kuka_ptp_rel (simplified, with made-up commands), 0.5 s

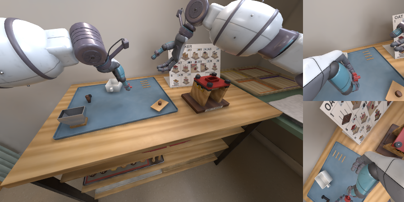R joints 131 46 -76 92 105 -83 129, 813 -103 224, 0 88 -48, 25 -47 -85, 56, tips 21 20 153, 34 96 154, 9 96 154. L joints 137 48 -90 120 65 -76 99, 737 71 139, 5 -35 -94, -96 -28 5, 16, tips 22 -32 153, 23 -81 154, 9 -56 78. Torso joints 280. Camera 263 -9 401, 78 -8 -62, -11 -99 0

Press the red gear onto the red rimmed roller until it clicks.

R: PTP_REL {A1 -1.70, A2 -1.36, A3 0.23, A4 0.76, A5 1.49, A6 3.53, A7 2.80}
R: GRIP(56.1)
L: PTP_REL {A1 -3.10, A2 3.70, A3 3.09, A4 -1.64, A5 1.84, A6 10.49, A7 -4.57}
L: GRIP(0.9)
